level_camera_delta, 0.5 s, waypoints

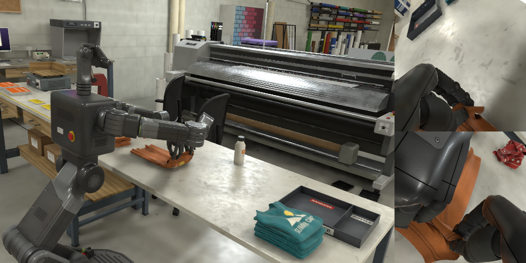R -1 707 1786, 4 100 -4, -70 6 71, 0, tips 16 39 125, 22 52 126, 4 51 126, -13 47 121, -28 49 109. L -79 704 1693, 4 100 -4, -80 5 60, 0, tips 13 -40 123, 27 -49 125, 5 -52 126, -13 -47 121, -27 -49 109. Base. Camera 778, 2 31 95, 100 -6 0

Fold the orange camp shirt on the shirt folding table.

R486473513498500499500t503531485i497482492m501491495r500500500l500501500 L487475514498500498500t505475489i493513494m500511494r500500500l500500500
